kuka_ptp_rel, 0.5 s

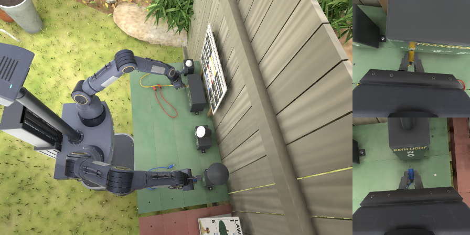R joints 8 47 -5 84 -22 17 0, 644 -300 52, 50 2 -86, 5 -100 0, 14. L joints -8 52 -36 82 38 22 -43, 646 329 54, 49 2 -87, 5 -100 0, 14. Torso joints 522. Base. Camera 471 -425 1315, 8 38 -92, 100 -9 5

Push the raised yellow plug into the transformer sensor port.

R: GRIP(0.0)
L: PTP_REL {A1 0.06, A2 0.69, A3 -0.32, A4 -1.29, A5 -0.12, A6 0.74, A7 0.58}
L: GRIP(0.0)
